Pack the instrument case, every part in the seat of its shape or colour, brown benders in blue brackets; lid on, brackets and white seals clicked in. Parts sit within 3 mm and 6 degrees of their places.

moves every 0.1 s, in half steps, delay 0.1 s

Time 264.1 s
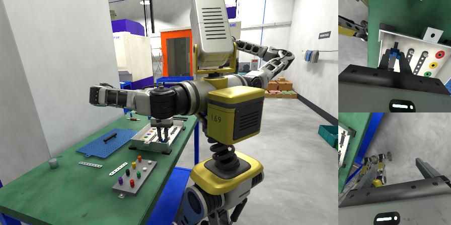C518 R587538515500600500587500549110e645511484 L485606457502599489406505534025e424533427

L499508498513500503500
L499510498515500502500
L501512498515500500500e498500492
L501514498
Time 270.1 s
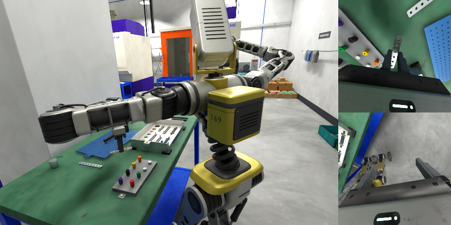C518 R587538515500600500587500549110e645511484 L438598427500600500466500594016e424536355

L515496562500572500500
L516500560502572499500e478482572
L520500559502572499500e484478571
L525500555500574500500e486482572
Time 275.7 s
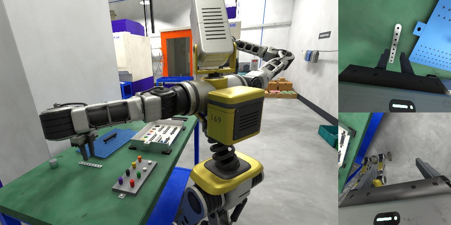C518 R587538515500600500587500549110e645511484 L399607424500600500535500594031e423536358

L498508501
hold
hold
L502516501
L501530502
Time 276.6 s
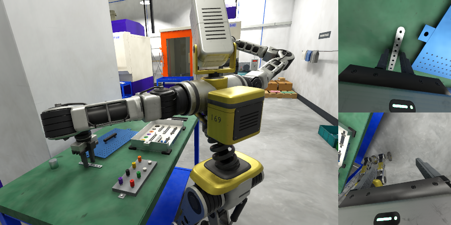C518 R587538515500600500587500549110e645511484 L398615424500600500533500594031e422537360

hold
L500500500498500501469
hold
L500500500500500500500
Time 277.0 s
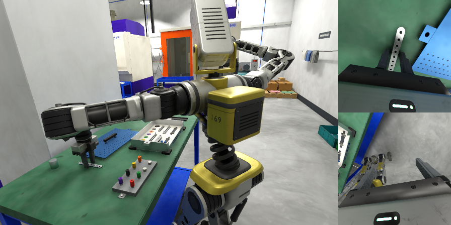C518 R587538515500600500587500549110e645511484 L398615424500600500533500594017e421537360

hold
hold
hold
L502474501500506500500
L508444506500514500500
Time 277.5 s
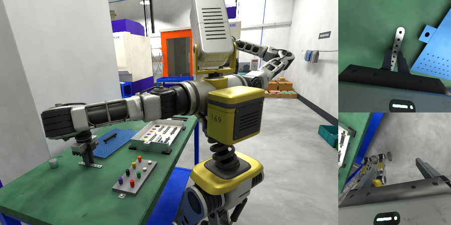C518 R587538515500600500587500549110e645511484 L398615424500600500533500594016e421537360

L527422522500526500500
L549416537500538500500
L570432552500548500500
L585458562499554498500
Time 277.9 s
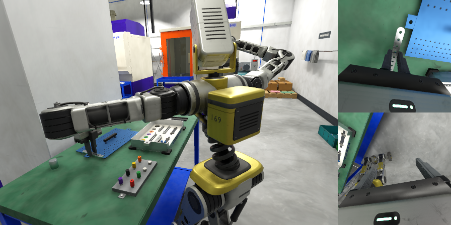C518 R587538515500600500587500549110e645511484 L404600429499600500551500586016e422535359

L591480569498558499500
L593492570500562500500
L595498570500564500500e482486579
L595500568499564498500e484482587
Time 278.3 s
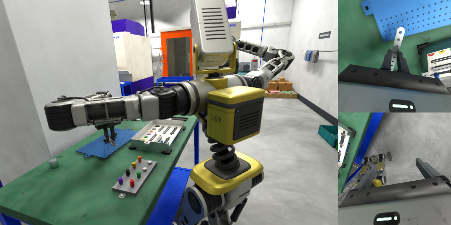C518 R587538516500600500587500549110e645511484 L423594443499600500583501556016e417534372

L593498568499562498500
L593500570502562499500
L595504570502560499500
L595508570499554498500
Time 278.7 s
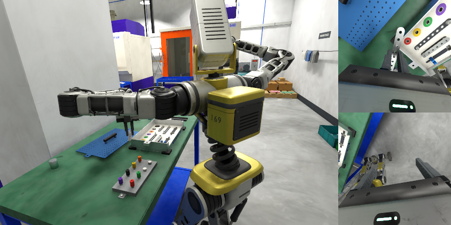C518 R587538515500600500587500549110e645511484 L444594459499600500599501511016e415531393

L590520567499548498500e523500608
L580536559502540499500
L552544540502528499500
L524542519502516499500
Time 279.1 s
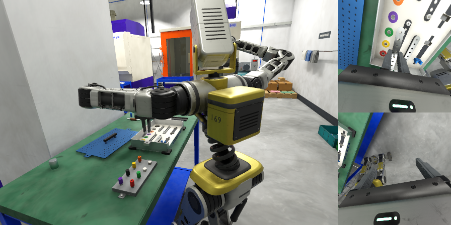C518 R587538516500600500587500549110e645511484 L464599473500600499596500473016e420532417

L505526505
hold
L500500500500500500500
hold
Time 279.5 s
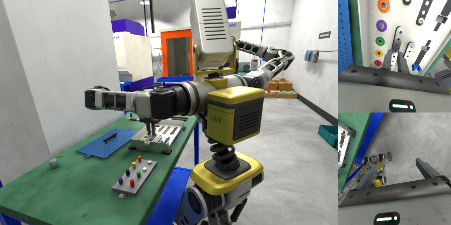C518 R587538515500600500587500549110e645511484 L467605475500600500594500466016e422535421

L498500501
L498504501
L498508501
L500510500498500501500
L500512500
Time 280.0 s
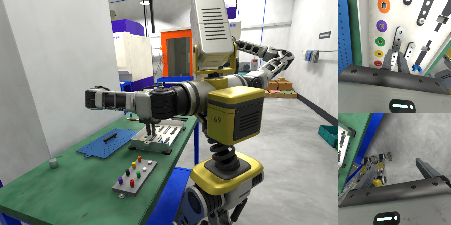C518 R587538515500600500587500549110e645511484 L467606476500600500594500466016e422536422

L500512500
L500510500
L500508500
L500506500
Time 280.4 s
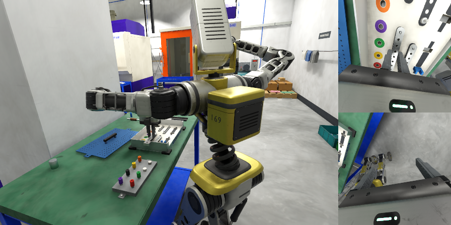C518 R587538515500600500587500549110e645511484 L467608476500600499594500466016e422537422

hold
hold
L500502500500500500514
L500502500500500500508
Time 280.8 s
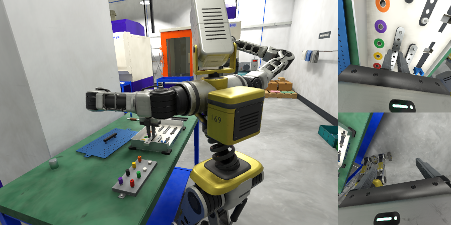C518 R587538515500600500587500549110e645511484 L467609476500600500594500466016e422537422

hold
hold
hold
hold
L495474497500496500500
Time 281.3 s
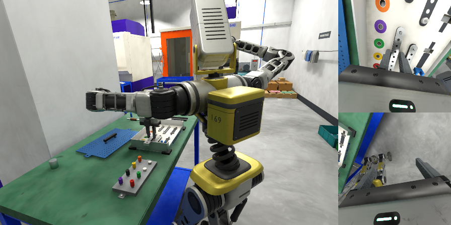C518 R587538515500600500587500549110e645511484 L467609476500600500594500466024e422537422

L483446492500490500524
L453438477500480500500
L419444461500470500500e475470422
L400462452500464500500e474478401
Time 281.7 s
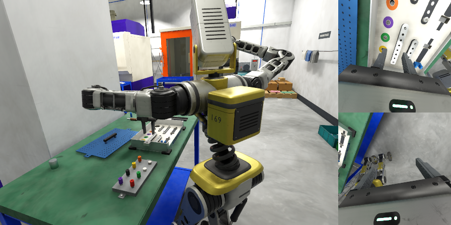C518 R587538516500600500587500549110e645511484 L462600473500600500597500474049e420533416

L391480448500460500500
L389492449498458501500
L389498449498454501500
L391500448500452500500
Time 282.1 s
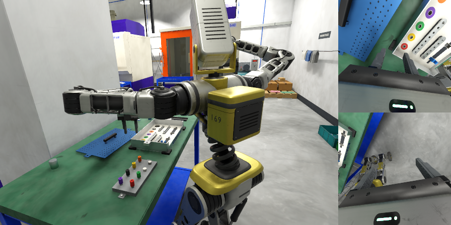C518 R587538515500600500587500549110e645511484 L439594462500600500600500504048e415531395

L391500448500450500500
L391500448500450500500
L391502448499450502500
L389500449499450502500e509498464
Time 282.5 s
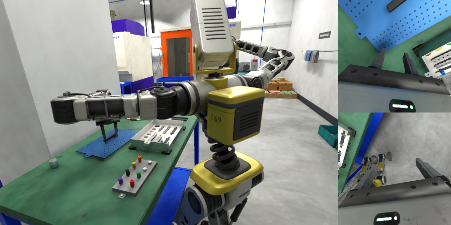C518 R587538515500600500587500549110e645511484 L415594451501600500591499541048e416533379

L389500449501450502500e506496476
L392500450501452502500
L391500448500454500500
L389500449500456500500
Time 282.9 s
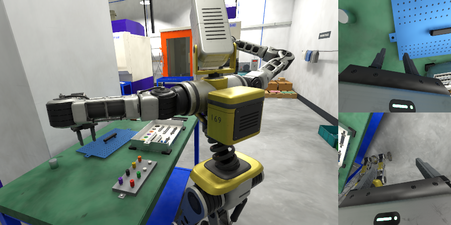C518 R587538515500600500587500549110e645511484 L390594439500600500570500572048e417533373

L389504449499460502500
L394512452499464502500
L404524457501470502500
L433536472501480502500
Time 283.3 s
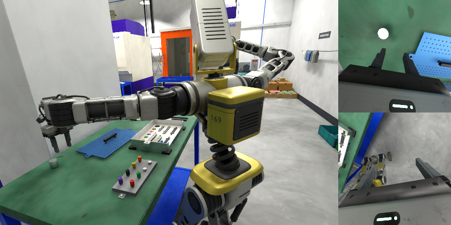C518 R587538515500600500587500549110e645511484 L366595428501600500544500590048e416534377

L465540486499490502500
L487526497499496502500
hold
L501500502
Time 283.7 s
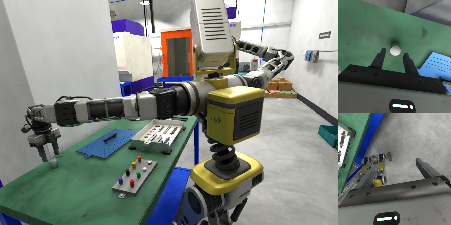C518 R587538515500600500587500549110e645511484 L356602423500600500534500594048e415537383

hold
L500502500
L501516502
L501530502e498502509
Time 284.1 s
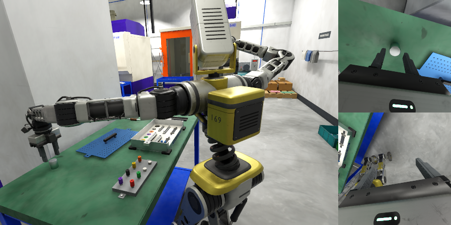C518 R587538515500600500587500549110e645511484 L356603424499600500534500594048e415537383

L501532502
L500524500
L500514500
hold
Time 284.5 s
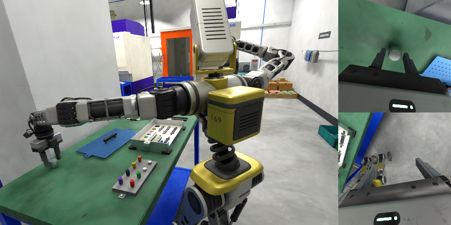C518 R587538515500600500587500549110e645511484 L356609424500600500534501594048e415538385

hold
L500500500500500500460
L500500500500500500460
L500500500500500500466
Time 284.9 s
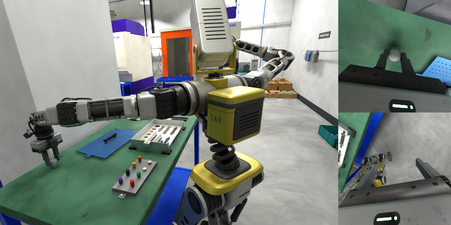C518 R587538515500600500587500549110e645511484 L356609424500600500534500594033e415538385

hold
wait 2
L502474501
L505446505
L519416516502500499500
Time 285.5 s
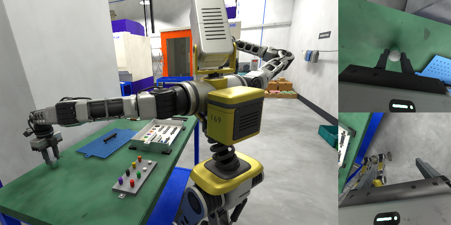C518 R587538516500600500587500549110e645511484 L357606424500600500534501594034e415538385

L537400531
L559412551
L578438566
L591466577501500498500e501488502
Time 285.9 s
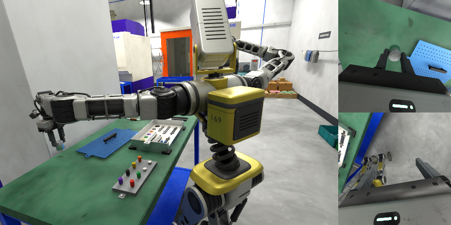C518 R587538515500600500587500549110e645511484 L367587433499600500534500594034e416532380

L596484582e499488513
L596494582502500499500e497490526
L597498584502500499500e497494534
L599500583e497492544
